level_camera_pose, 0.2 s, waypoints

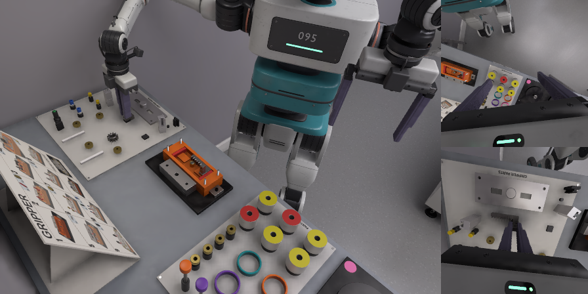R -270 723 864, 0 100 -1, 69 0 -72, 12. L 349 439 526, 0 100 0, 96 0 -29, 128. Base. Camera 1613, 5 71 71, 100 -8 0
R432681466500600499569500428012 L587610382500600500596500471128 B500500500

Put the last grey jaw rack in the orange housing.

R433675466500600500569500428000
